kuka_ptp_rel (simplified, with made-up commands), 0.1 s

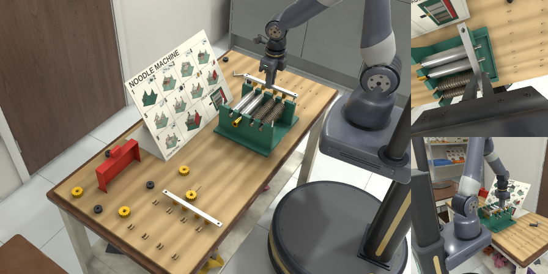R joints -6 25 111 0 44 12, 399 38 918, 0 0 -100, -10 -100 0, 13. Torso joints 505. Base. Camera 16 1198 1791, 35 -63 -69, -87 -49 1

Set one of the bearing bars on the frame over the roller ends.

PTP_REL {A1 0.06, A2 0.14, A3 -0.17, A4 0.00, A5 0.02, A6 -0.06}
GRIP(0.4)
